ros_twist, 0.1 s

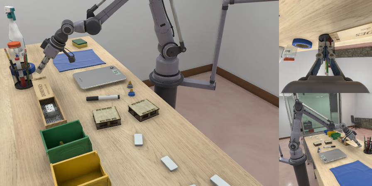R 253 -519 77, 19 -60 -78, 95 31 0, 0. Camera 1057 182 529, -83 -25 -51, -29 96 0

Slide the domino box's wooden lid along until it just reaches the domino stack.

twist: {linear: {x: -0.005, y: -0.004, z: -0.058}, angular: {x: 0.00, y: 0.00, z: 0.00}}
gripper: {position: 0.000}
